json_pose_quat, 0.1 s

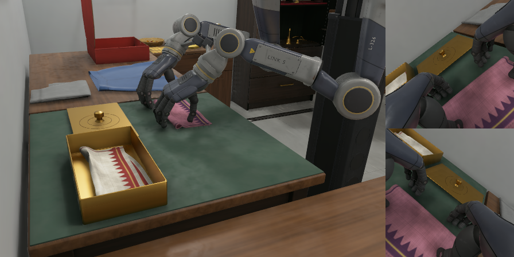R 424 -215 16, 1 15 -99, 100 9 3, 55, tips 16 12 125, 21 81 126, 5 82 125, -13 82 122, -28 84 109. L 436 -84 16, -2 -16 -99, -95 30 -3, 55, tips 16 -12 124, 21 -81 125, 4 -82 125, -13 -82 122, -28 -85 109. Base. Camera 804 659 359, -45 -80 -41, -88 48 1
{"right": {"position": [0.424, -0.215, 0.016], "rotation": [0.048, -0.670, -0.738, -0.061], "gripper": 0.055, "thumb": [0.016, 0.012, 0.125], "index": [0.021, 0.081, 0.126], "middle": [0.005, 0.082, 0.125], "ring": [-0.013, 0.082, 0.122], "little": [-0.028, 0.084, 0.109]}, "left": {"position": [0.436, -0.084, 0.016], "rotation": [0.056, 0.587, -0.806, 0.059], "gripper": 0.055, "thumb": [0.016, -0.012, 0.124], "index": [0.021, -0.081, 0.125], "middle": [0.004, -0.082, 0.125], "ring": [-0.013, -0.082, 0.122], "little": [-0.028, -0.085, 0.109]}, "base": [0.000, 0.000, 0.000]}

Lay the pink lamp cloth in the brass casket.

{"right": {"position": [0.423, -0.216, 0.014], "gripper": 0.057, "thumb": [0.014, 0.009, 0.124], "index": [0.021, 0.079, 0.126], "middle": [0.004, 0.080, 0.125], "ring": [-0.013, 0.080, 0.122], "little": [-0.027, 0.084, 0.109]}, "left": {"position": [0.435, -0.084, 0.013], "rotation": [0.056, 0.586, -0.806, 0.058], "gripper": 0.057, "thumb": [0.015, -0.009, 0.125], "index": [0.021, -0.079, 0.125], "middle": [0.004, -0.080, 0.125], "ring": [-0.013, -0.080, 0.122], "little": [-0.028, -0.083, 0.109]}}
